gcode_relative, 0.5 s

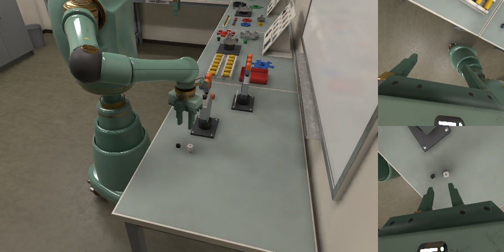R 414 -374 131, -1 0 -100, 87 -49 -1, 36. L 292 437 304, 0 0 -100, 0 -100 0, 110. Base. Camera 491 -1131 711, -7 79 -61, 100 8 0

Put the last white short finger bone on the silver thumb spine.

T1 G91 G1 X19.3 Y-1.3 Z-59.5 A0.1 B-0.4 C0.3 S36.4
